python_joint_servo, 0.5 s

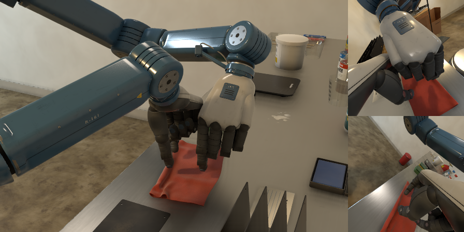R joints 59 7 -66 83 75 -71 -43, 664 215 43, 11 2 -99, -26 97 -1, 26, tips 22 33 176, 22 98 178, 9 62 105, -14 57 94, -30 55 85. L joints 48 36 -38 80 87 -89 -55, 748 236 42, -12 -2 -99, -9 100 -1, 26, tips 22 -34 177, 22 -99 178, 9 -62 105, -14 -57 94, -31 -56 85. Torso joints 460. Camera 1021 -496 530, -40 80 -44, 90 44 -1
right.servo_j([1.029, 0.128, -1.157, 1.454, 1.309, -1.237, -0.745])
right.gripper.move(0.026)
right.move_thumb(0.022, 0.033, 0.176)
right.move_index(0.022, 0.098, 0.178)
right.move_middle(0.009, 0.062, 0.105)
right.move_ring(-0.014, 0.057, 0.094)
right.move_little(-0.030, 0.055, 0.085)
left.servo_j([0.830, 0.624, -0.659, 1.400, 1.521, -1.551, -0.952])
left.gripper.move(0.026)
left.move_thumb(0.022, -0.034, 0.177)
left.move_index(0.022, -0.099, 0.178)
left.move_middle(0.009, -0.062, 0.105)
left.move_ring(-0.014, -0.057, 0.094)
left.move_little(-0.031, -0.056, 0.085)
torso.move(0.460)

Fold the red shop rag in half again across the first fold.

right.servo_j([1.020, 0.122, -1.161, 1.452, 1.292, -1.219, -0.736])
right.move_index(0.022, 0.099, 0.178)
left.servo_j([0.821, 0.619, -0.660, 1.405, 1.514, -1.538, -0.952])
left.move_index(0.022, -0.100, 0.178)
left.move_middle(0.008, -0.062, 0.105)
left.move_little(-0.030, -0.056, 0.085)
